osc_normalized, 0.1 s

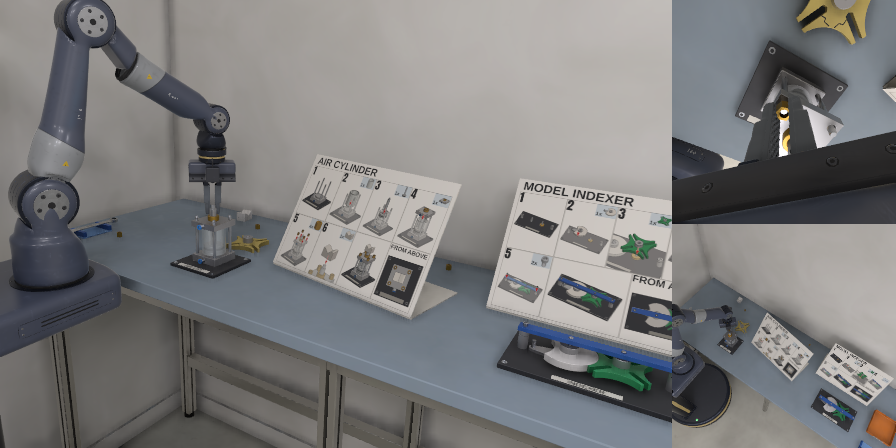R 420 -123 130, 0 1 -100, 71 -70 -1, 12. Base. Camera -585 -1074 523, 82 48 -30, 52 -85 5

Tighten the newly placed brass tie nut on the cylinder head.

[0.000, 0.000, 0.000, -0.003, 0.001, -0.324, 1.00, 0.000, 0.000, 0.000]
